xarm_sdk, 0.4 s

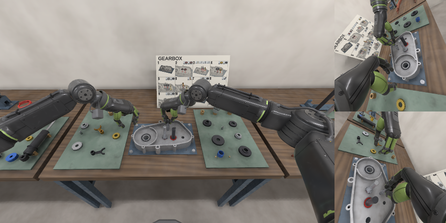R 528 -2 90, -2 6 -100, 49 87 5, 0, tips 16 35 124, 24 50 125, 6 48 125, -10 43 56, -22 42 51. L 496 169 107, 0 0 -100, -51 86 0, 34, tips 15 -22 124, 24 -71 125, 6 -71 125, -10 -40 66, -22 -39 59. Base. Head 0 43. Camera 106 1 543, 73 0 -68, 0 -100 0
right.set_servo_cartesian([527.8, -2.3, 90.5, 177.4, -2.9, 150.4])
right.set_gripper_position(0)
right.move_thumb(15.9, 34.9, 123.5)
right.move_index(24.0, 50.1, 125.5)
right.move_middle(5.5, 47.8, 124.7)
right.move_ring(-9.9, 43.1, 55.9)
right.move_little(-21.9, 41.8, 50.9)
left.set_servo_cartesian([496.2, 169.3, 106.8, -180.0, -0.1, -149.2])
left.set_gripper_position(298)
left.move_thumb(15.0, -22.5, 124.2)
left.move_index(24.1, -71.4, 125.2)
left.move_middle(6.5, -71.0, 124.9)
left.move_ring(-9.9, -40.3, 65.8)
left.move_little(-21.7, -38.6, 59.3)
base.move(0.0, 0.0, 0.0)
head.move(0.0, 43.0)

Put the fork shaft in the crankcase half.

right.set_servo_cartesian([528.7, -2.9, 80.5, 177.4, -2.8, 150.4])
right.move_thumb(16.0, 42.9, 121.9)
right.move_index(22.0, 45.5, 123.8)
right.move_middle(5.4, 44.1, 122.8)
right.move_ring(-9.9, 43.2, 55.5)
right.move_little(-21.5, 41.8, 51.0)
left.set_servo_cartesian([496.2, 169.5, 106.8, -180.0, -0.1, -149.2])
left.set_gripper_position(299)
left.move_thumb(15.0, -22.6, 124.3)
left.move_middle(6.4, -71.0, 124.9)
left.move_ring(-9.9, -40.2, 65.4)
left.move_little(-21.5, -38.6, 59.3)
base.move(-0.2, -0.2, 0.0)
head.move(0.1, 43.0)
